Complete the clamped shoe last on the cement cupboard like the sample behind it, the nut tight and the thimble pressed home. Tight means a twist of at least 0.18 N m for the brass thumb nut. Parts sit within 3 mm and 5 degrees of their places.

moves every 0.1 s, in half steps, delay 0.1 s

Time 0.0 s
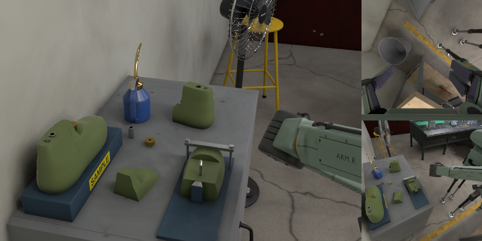C531 R576644345498600492590506544120e555621428

hold
B504499495
B513497484
B525494468
B536492454
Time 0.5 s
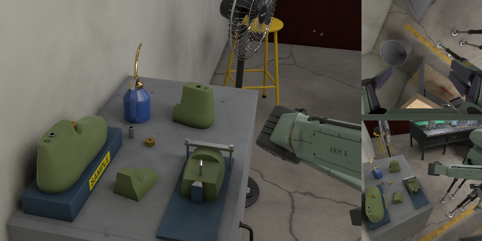C531 R570644353497600493592506539120e552621437

B545489443
B550487436
B550487436
B548487438
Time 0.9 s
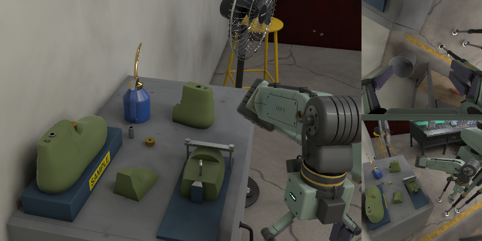C531 R549644387496600493597505522120e548621473

B543489444
B534491454
B523494469
B511497486
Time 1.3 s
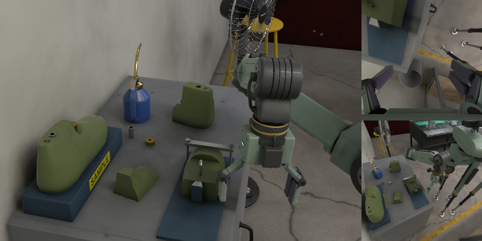C531 R538644415495600493600505508120e549622500

hold
hold
hold
hold
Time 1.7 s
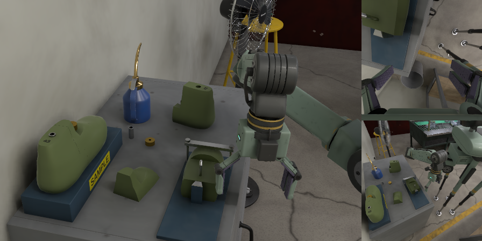C531 R538644416495600494600506507120e549621501

hold
R497496514502496502460e519488514
R493492533505492507460e545474530
R485484560507484514460e578464547
R480478584510478519460e604462557
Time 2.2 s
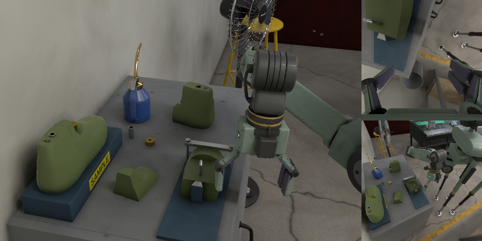C531 R536643421491600496599509512111e558616507

R477474597512474519465e619466556
R476474603514474519500e625472547
R475474605517474518500e621476534
R473474605519472514500e611480524
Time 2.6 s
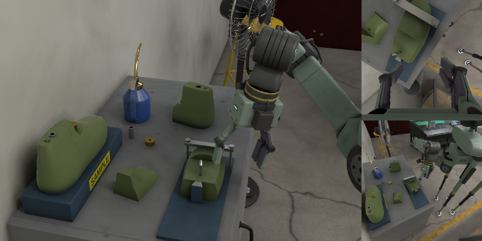C531 R531637443477597502592521532075e585610518

R473476605519472508500e591488514
R473478607518472502500e570496509
R473478607519472498500e550498505
R473478607517472496500e543494501
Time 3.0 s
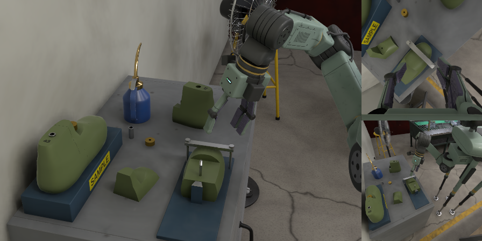C531 R525632466472596509582519554072e602609520

R475480605512472490500e524500501
R475484605507472485500e517486496
R473490607502474480500e503486495
R471492606500474480500e478498497
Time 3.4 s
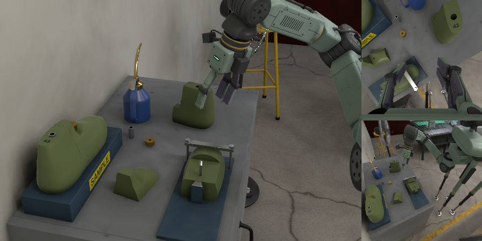C531 R520628490478597510569508572072e606607520

R470498600496474479500e468492495
R472502592494476478500e466480488
R478500575494480482500e461486490
R484502556495486487500e462498494
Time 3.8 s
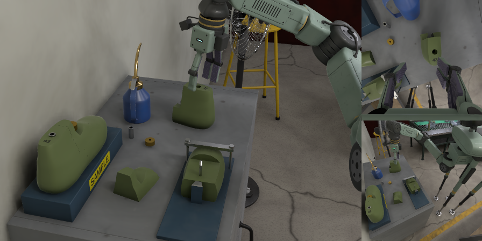C531 R514627510491600504557502582072e600606519

R488502538498490491500
R491502525499494494500
R495500515499496496500
R496502507
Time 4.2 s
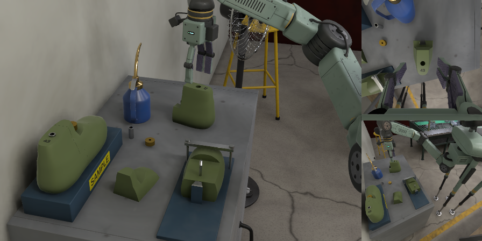C531 R512627519499600500550500587072e594606518

R497502503
hold
R498500500500500498500
hold
